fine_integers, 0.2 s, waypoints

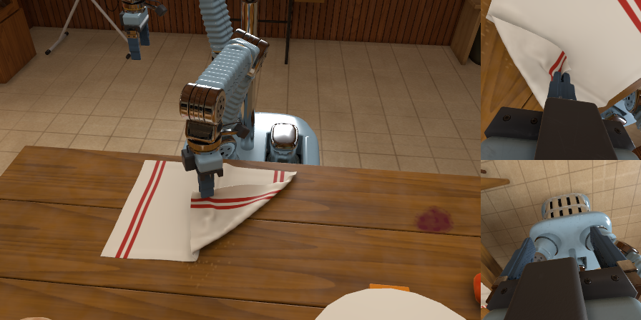R 312 17 887, 0 0 -100, 0 -100 0, 94. L 13 579 827, 2 -1 -100, 43 -90 1, 2. Camera -132 1281 1490, 8 -77 -63, -99 -10 1
31184,1747,88688,31402,12,-28,9400,1270,57863,82656,30544,6968,212,248

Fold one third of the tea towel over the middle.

31187,1758,88677,31410,11,-20,9400,-1566,59839,85985,30008,9951,-11,0
